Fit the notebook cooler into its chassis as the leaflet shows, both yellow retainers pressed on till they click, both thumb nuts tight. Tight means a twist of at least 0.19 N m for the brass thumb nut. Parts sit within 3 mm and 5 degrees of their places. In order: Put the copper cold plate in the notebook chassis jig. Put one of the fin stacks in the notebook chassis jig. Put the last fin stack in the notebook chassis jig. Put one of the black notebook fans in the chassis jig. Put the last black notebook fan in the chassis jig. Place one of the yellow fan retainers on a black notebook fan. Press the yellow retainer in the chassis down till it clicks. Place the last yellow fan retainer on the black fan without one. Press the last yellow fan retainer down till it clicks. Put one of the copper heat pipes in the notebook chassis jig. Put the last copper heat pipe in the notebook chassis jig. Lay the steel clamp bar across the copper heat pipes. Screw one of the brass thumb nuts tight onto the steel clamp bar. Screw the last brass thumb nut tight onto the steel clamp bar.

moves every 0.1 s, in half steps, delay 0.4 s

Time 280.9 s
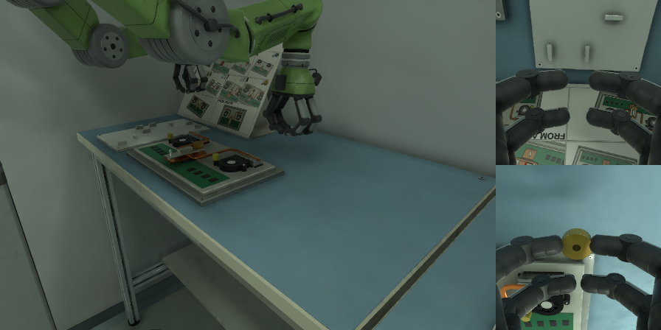C523 R520553423495600495572500431019t519481631i518517631m482509628r482490628e477496364 L453543507500600500433500574015t518515630i518484631m482485630r482515630e414505445

R413494484499460502500i500494497m500501500r500499500
R413494484499458502500
R413496484499458502500m500501500r500499500
R413496484501460503500
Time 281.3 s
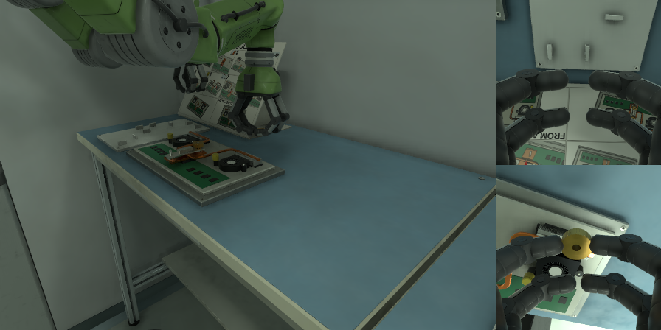C523 R502552419497600493590499456020t519481631i518517631m482509628r482490628e468496355 L453543508500600500433500575015t518515630i518484631m482485630r482515630e414505445

R413498484501460503500t500505498i501493497m500499500r500501500
R416498483499460502500t500505497i501492496m500499499r500501499
R422500484499464502500t500506497i501492496m500498499r500502499
R429504487499468502500
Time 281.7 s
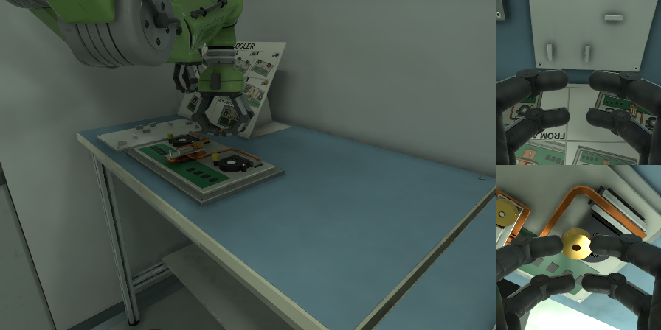C523 R486551417499600492598499481020t519481631i518517631m482510628r482489628e464495347 L453543507500600500433500575015t518515630i518484631m482485630r482515630e414505445

R446510490499476502500
R462516492499484502500
R480518496501492503500
R493516497
